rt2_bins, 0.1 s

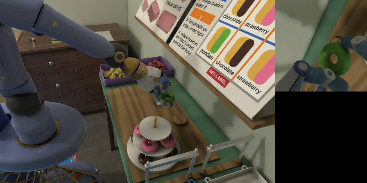R 576 85 204, 72 21 -66, -64 -18 -75, 53, tips 0 29 102, 39 20 148, -27 16 146. Base. Camera 515 -483 619, -8 80 -59, 99 10 0

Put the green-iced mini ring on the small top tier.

0 123 116 133 128 129 123 187 128 128 128 128 128 128 128 128 128 128 128 128
